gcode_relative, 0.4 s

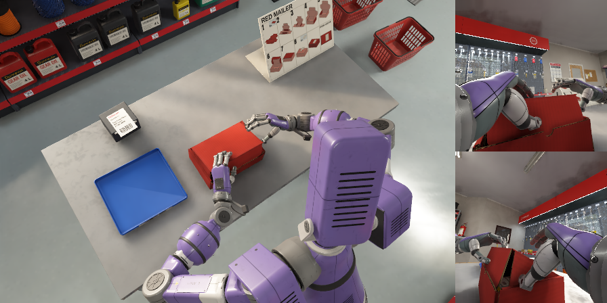R 483 -158 128, 10 90 -42, 53 31 79, 74, tips 16 4 123, 21 93 125, 4 93 125, -12 94 122. L 445 -18 127, 47 -73 -49, -70 3 -71, 47, tips 15 -15 124, 21 -77 126, 4 -78 126, -12 -79 121. Base. Camera 89 331 1235, 32 -29 -90, -58 -81 6

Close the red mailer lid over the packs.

T1 G91 G1 X0.0 Y0.0 Z0.0 A0.0 B0.0 C0.0 S88.4
T2 G91 G1 X-5.7 Y-1.0 Z-1.1 A0.0 B0.0 C0.0 S43.2
T2 M100 (ring) -0.6 1.0 0.1
